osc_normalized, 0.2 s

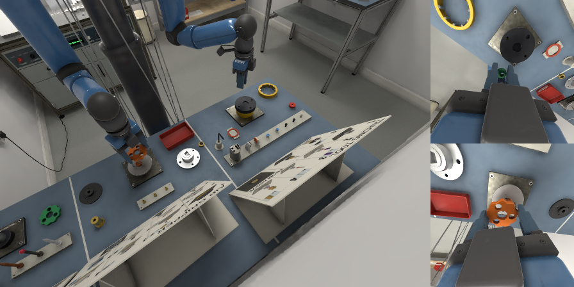R 377 -166 101, -1 1 -100, 34 -94 -1, 65. L 341 330 132, 0 0 -100, 50 -87 0, 21. Base. Camera 862 -121 680, -50 28 -82, 56 83 -5

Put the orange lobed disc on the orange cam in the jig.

[0.011, -0.082, -0.055, -0.003, 0.002, -0.012, -0.18, 0.000, 0.000, 0.000, 0.000, 0.000, 0.000, 1.00, 0.000, 0.000, 0.000]
